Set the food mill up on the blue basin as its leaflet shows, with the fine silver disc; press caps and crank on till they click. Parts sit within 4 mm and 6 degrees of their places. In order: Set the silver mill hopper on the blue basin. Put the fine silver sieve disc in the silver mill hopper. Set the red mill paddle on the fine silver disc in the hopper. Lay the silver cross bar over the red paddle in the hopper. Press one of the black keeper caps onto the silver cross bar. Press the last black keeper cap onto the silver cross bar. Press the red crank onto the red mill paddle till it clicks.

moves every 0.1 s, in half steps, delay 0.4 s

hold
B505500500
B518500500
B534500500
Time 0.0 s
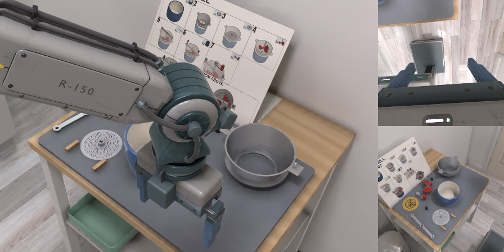C545 R502638338500600501578500437110e424544316

B545500500
B544500500
B533500500
B516500500
hold
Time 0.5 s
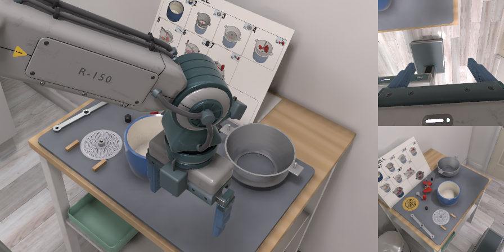C545 R509638347500600501578500437110e431544325

hold
hold
hold
hold
hold
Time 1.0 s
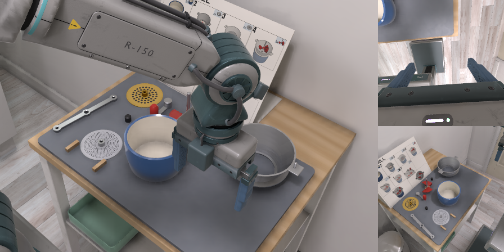C545 R514638354500600501578500437110e437544332

R502508520500500500460
R504518542498498498460
R505532570496490496460
R505538590494484492470
R507540604492480488500
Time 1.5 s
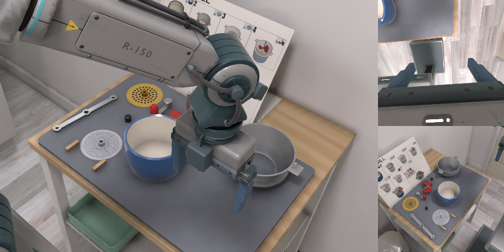C545 R514639355500600501578500437095e437544332

R509540610492476484500
R509542612492474484500
R509542610494474484500
R511544610494474484500
R513546608494474482500
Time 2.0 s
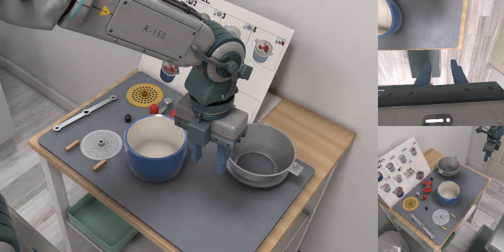C545 R516648377508600496585491449040e447546341

R515552606496472482500
R519556604496472482500
R523564596496474482500
R527572590498476482500
R531580570500478484500
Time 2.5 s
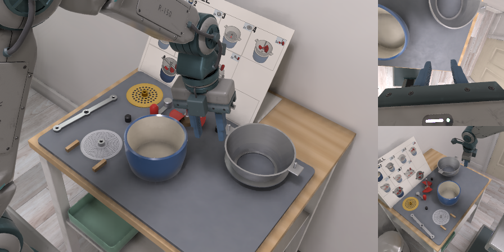C545 R520659405524597493592475471040e457553357

R534580550500484488500
R530568526500490494500
R524550508
R514526498
hold
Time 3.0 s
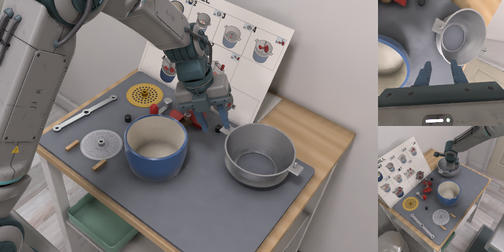C545 R526678426537593497592463490040e465565377

hold
hold
R508516498500500498500
R514536498
R518548498
R520548496
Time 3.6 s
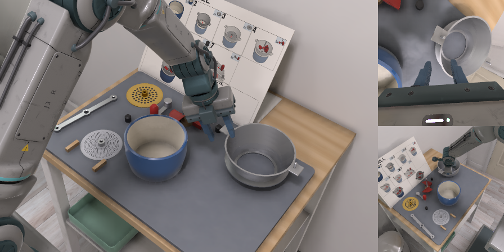C545 R530685427538592497592462491040e468569381

R518540496
R514530500
R508516500
hold
hold
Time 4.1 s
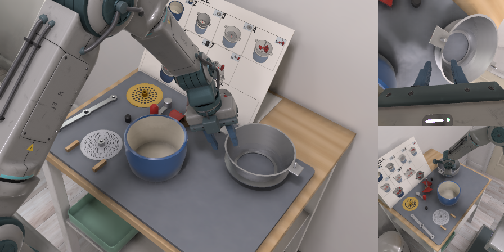C545 R534695426539592497592461492040e472576386

R500500500500500500460
hold
R500500500
R500498500
hold
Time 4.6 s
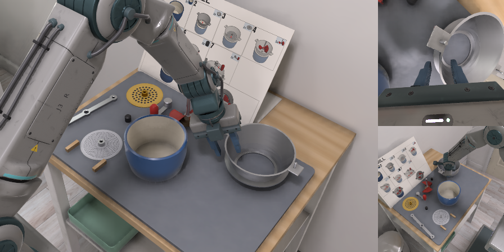C545 R535697426539592497592461492025e473577387

hold
hold
hold
R500496500
hold
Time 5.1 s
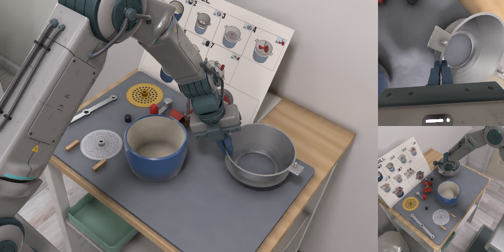C545 R535697426538592497592462491003e473577387

hold
R498478500
R496458500
R482432500
R466418500
R446410502
R432414503
R420424503
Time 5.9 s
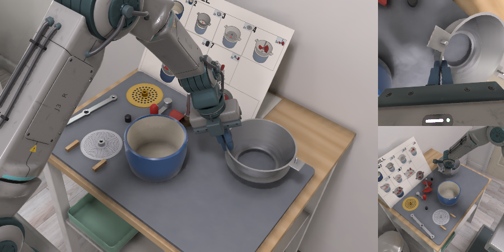C545 R533690426538592497592462491004e471573383

R414432503
R408440503
R404448503
R400456503
R398464503
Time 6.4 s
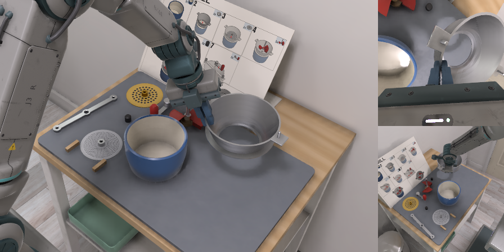C545 R516670427538592497592462491004e457559374

R396474503500500500500
R396488503
R400508503
R410528505
R436542503
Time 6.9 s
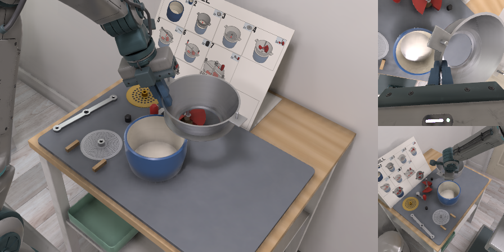C545 R491660428538592497592462491004e444552366

R466546500
R490538500
R498530500
R500514500
hold
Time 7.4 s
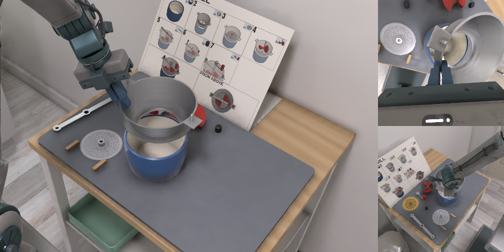C545 R472667429538592497592462491004e439553369

R500498500
hold
hold
hold
hold
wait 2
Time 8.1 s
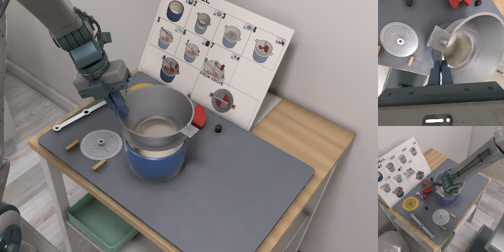C545 R471671429538593497592462491004e439554372

R500514498
R498530498
R498534498498498500500
R498528500
R500522500
R500518500
R500508500
hold
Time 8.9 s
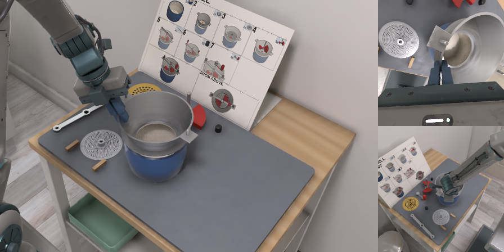C545 R471677429537593497593463492004e440557376

hold
R500500500500500500534
hold
hold
hold
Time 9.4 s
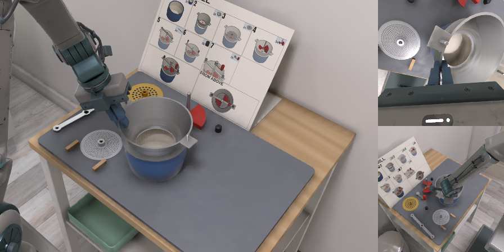C545 R471680429537593497593463492004e440558378

R500498500
R492484500
R482464500
R468440502504506504500
R454430504506512508500
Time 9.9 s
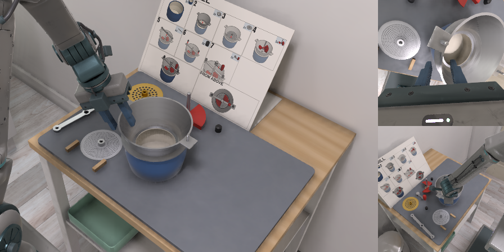C545 R471680429537593497593463492038e440558378

R440450507512520512500
R432484509514524516500
R438520511516528516500
R450544514518528516500
R464560516520528516500
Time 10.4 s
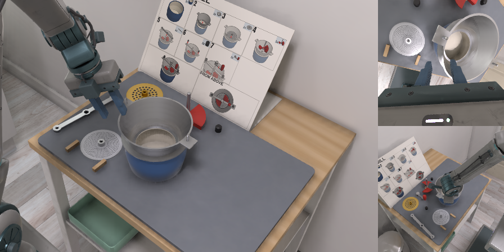C545 R463668430534594498593466486038e436552368

R478568518520528514500
R492570518522530514500
R502572518522528512500
R510572518522526510500
R512572518518522508500
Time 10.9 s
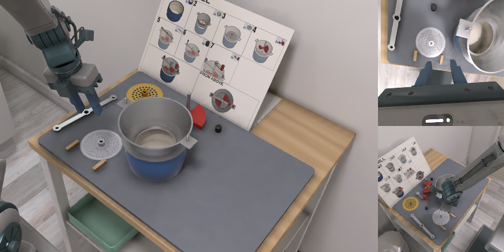C545 R450676433522597507590483460038e435555373

R510560514512516504500
R508544510
R504522506
R502508502502500500500
hold
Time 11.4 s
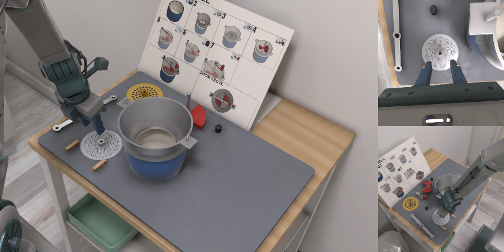C545 R451695437516597519579499438038e433563387

hold
R500514500
R502528502
R502536506
R504534508500500502500
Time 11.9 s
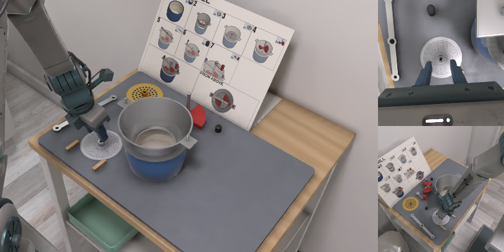C545 R452699438517596521578500437038e432565389

R504530506
R504524504
R500512502
hold
hold
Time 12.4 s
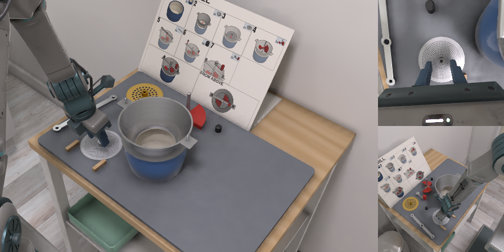C545 R453707440516596521578501437038e431571396

R500500500500500500463
R500500500
hold
hold
hold
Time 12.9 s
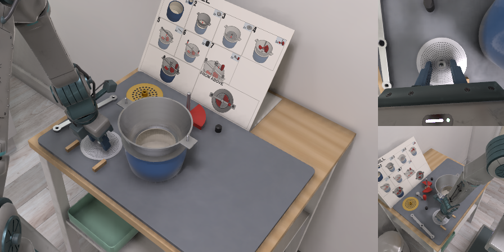C545 R453709440516596521578501437038e431572397

hold
R498478496
R494456490
R488424484
R484406480e517434416
R482390476e521430400
R484386474e517436392
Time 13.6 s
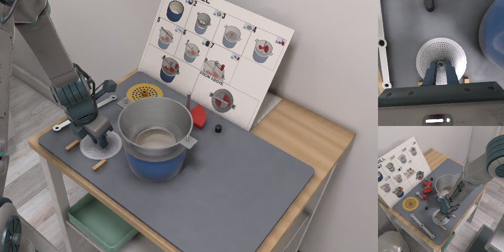C545 R453706440516596521578501437018e431569394

R492384476e513444392
R506388478e509454396
R536398476e507466406
R562414475
R590442481
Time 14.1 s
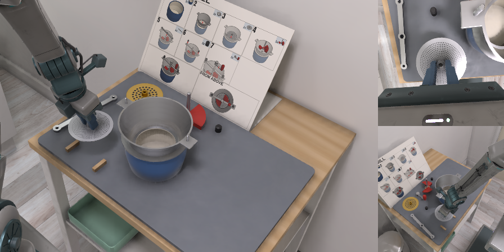C545 R449678434516596521578501437018e435553369

R606474487
R614510491
R610536495
R598562495
R582578497
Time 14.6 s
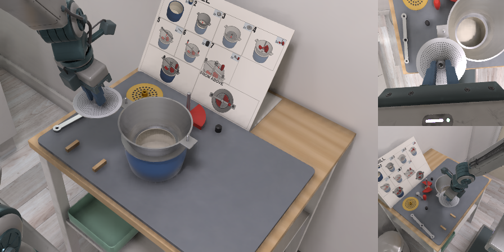C545 R462660428516596521578501437018e438547353

R556578497
R530570500
R512554500
R502538500
R500518500
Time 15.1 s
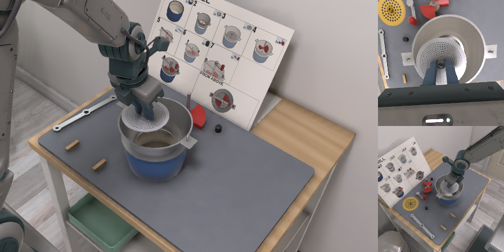C545 R487673427516597521578501437018e451553364

hold
R500500498
hold
R500502500
R498512500
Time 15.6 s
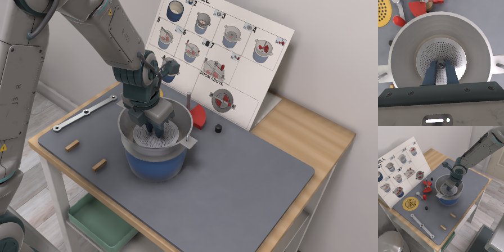C545 R490684427516596521578501437018e455557370

R498524500
R498528500498500500500
R500524500
R500520500
R500516500
R500510500
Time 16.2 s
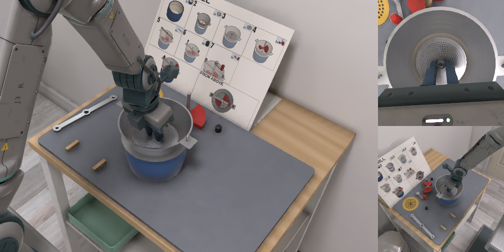C545 R489688427516597521578501437018e456559373

hold
hold
R500502500500500500515
hold
hold
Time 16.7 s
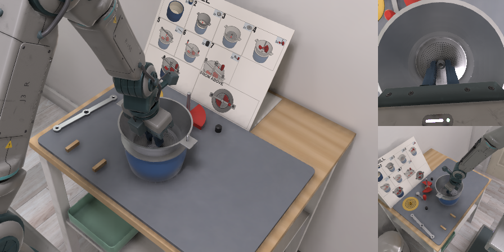C545 R489691427516597520578500437018e456560376

hold
R500496500
R498478496
R496456496500500502500
R504432512496504504500
R514418534494506506500
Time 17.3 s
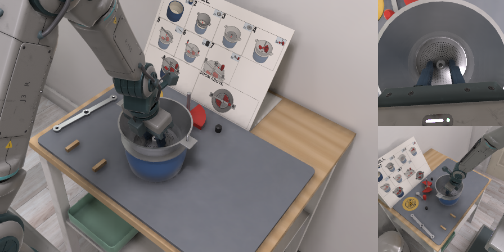C545 R489691427516597520578500437033e456561376

R529418560490508508500
R539428574488510510500
R547444586488512510500
R551458592488512510500
R551476596488510510500
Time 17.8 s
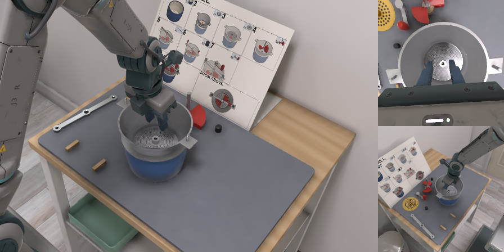C545 R492675433513598516575501434033e455556369

R553498596488510512500
R545532582490510510500
R535560562494508508500
R518564534496504504500
R508550514
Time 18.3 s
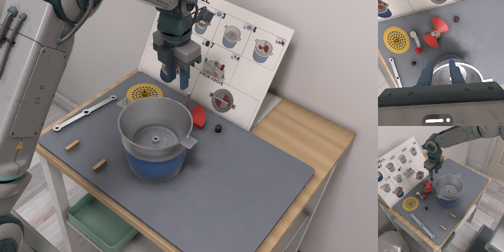C545 R504665455504600504569500427033e465570384

R502526502
hold
hold
R500500500
R500504500
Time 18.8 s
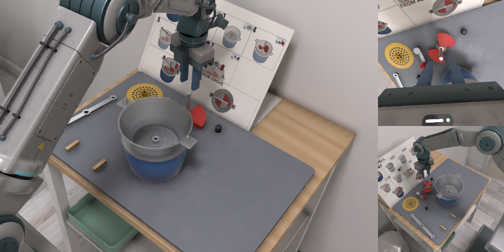C545 R509678464500600500566500425033e471584395

R500518500
R500534498
R502546498
R502548500502502500500
R502540500
R500530500
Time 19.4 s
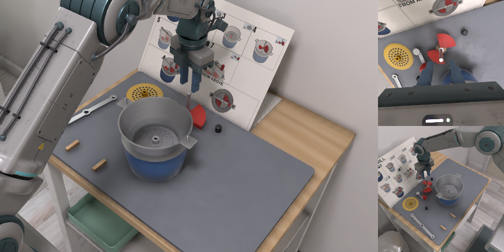C545 R509680464500600501566500425033e471585395

R500516500
hold
hold
R500498498500500500467
R500500500
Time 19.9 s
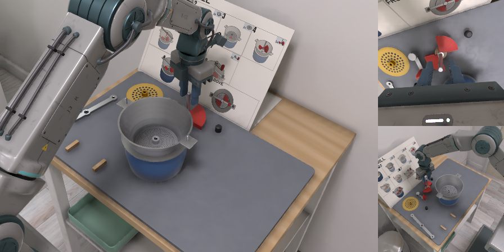C545 R510690464500600501565501424033e473589397

hold
R500500500
hold
hold
R500480500
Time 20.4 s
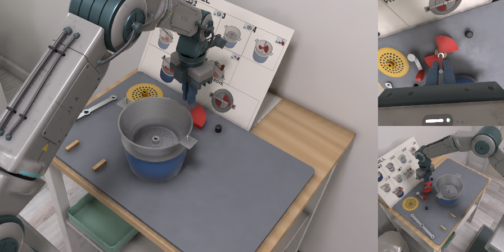C545 R510690464500600501565501424009e473589397

R500458500
R500426500
R500406500
R502388502
R500384500
R494386490
R486394476
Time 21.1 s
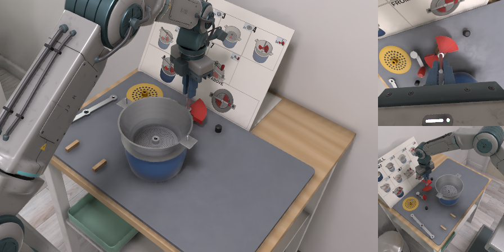C545 R510677464500600502565501424009e471583394

R474408452
R461428430
R453456412
R451482404
R451512402
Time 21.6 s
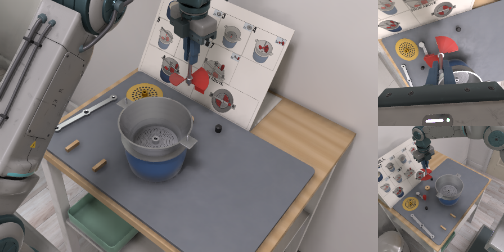C545 R507650459501600502565501424009e465571385

R453536406
R459562420
R467578438
R480580462498502500500
R490570482
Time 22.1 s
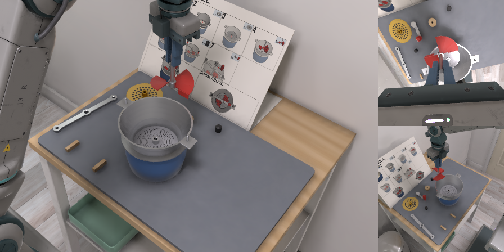C545 R496646439501600502565501424009e454555367

R496554496
R500538500e518510512
R500520500
hold
hold
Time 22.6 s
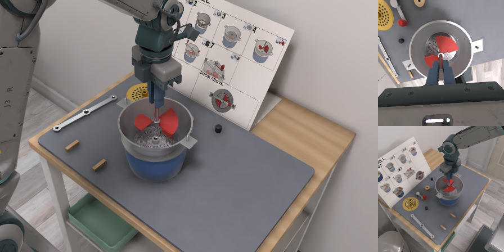C545 R490664427501600501565500424009e454555367

R500498500
hold
R500502498500498500500
R500506498
R500510498
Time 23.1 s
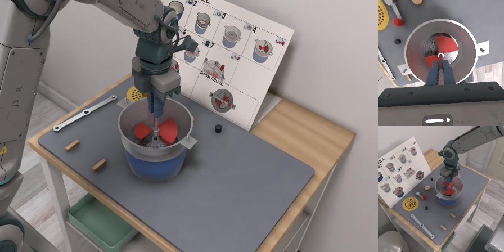C545 R490668427501600501565500424009e456556367

R500510500
R498510500
R498510500
R500512498
R502510498
R500506498
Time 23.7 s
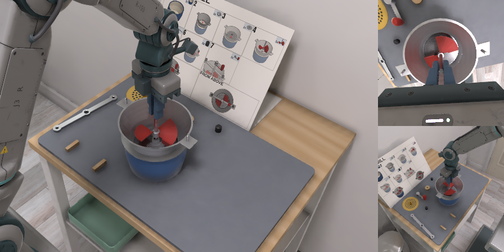C545 R490670427501600501565500424009e456556368

R500502500
hold
hold
R500500500500500500523
hold
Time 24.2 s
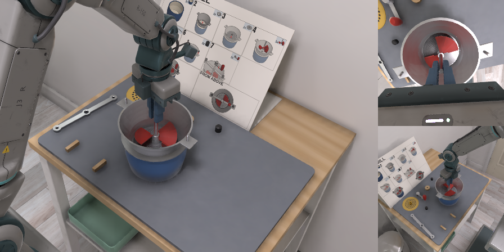C545 R489672427501600501565500424009e457557369

hold
hold
R500490500
R500472500
R496446504
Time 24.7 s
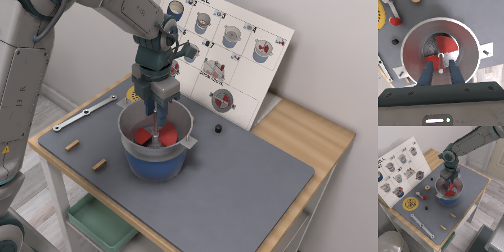C545 R489672427501600501565500424032e457557369

R488424512
R468426532
R444452555500498500500
R429488573
R423516579500498500500
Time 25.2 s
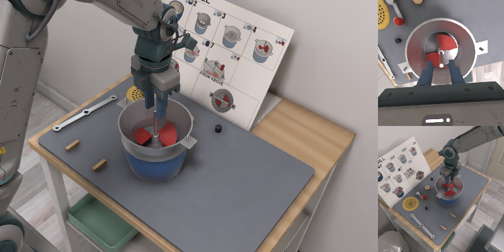C545 R489662428501600501565500424032e454554365

R423534577500498500500
R425546573500496502500
R429554569
R433558567500498500500
R435562565500498500500
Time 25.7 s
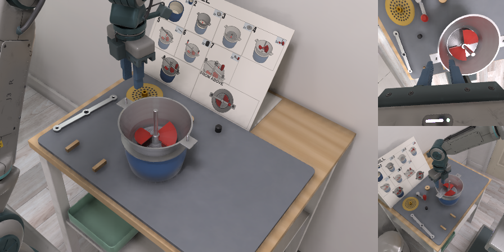C545 R472660445501600501566500425032e449557373

R435566563502496500500
R441574559
R444580555502498500500
R454588546500498500500
R464590534
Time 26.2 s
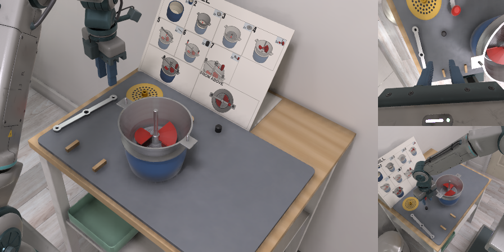C545 R453677464500600501569500427032e446568391

R478580522
R488562510
R496538504
R500516498
hold
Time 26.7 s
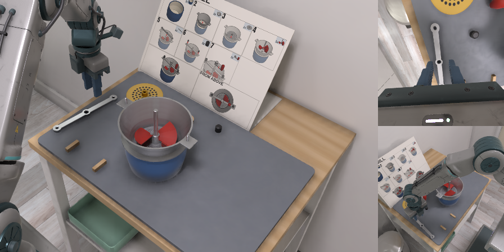C545 R444696473500600500569500428032e442583406

hold
hold
R500512500
R500526500
R500534500500498500500
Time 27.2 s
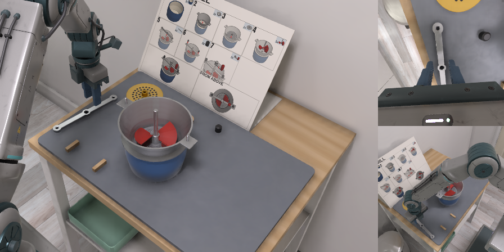C545 R444701473500600501569500428032e442586408

R500530500
R500526498
R500522498
hold
hold
hold
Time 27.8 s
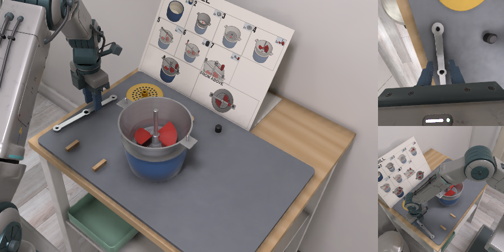C545 R444707473500600501570500429032e442590410

R500500500502500500468
hold
hold
hold
hold
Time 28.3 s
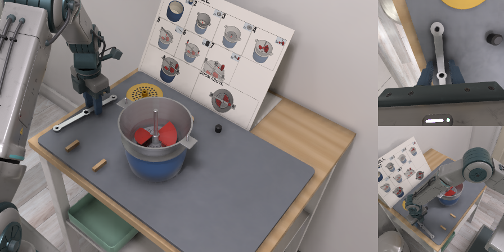C545 R443710473500600501570500429032e442591411

hold
hold
hold
hold
hold
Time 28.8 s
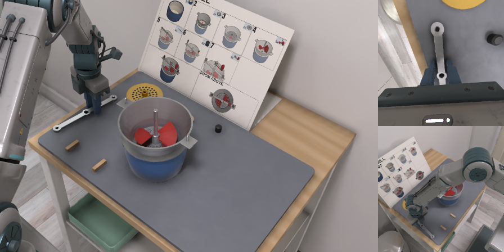C545 R443710473500600502570501429014e442591411

R502480500
R502456498500502500500
R506424494500510500500
R512404490500520500500
R518398484498528500500
R522404480498534500500
R526412476500538500500
R530414472500538500500
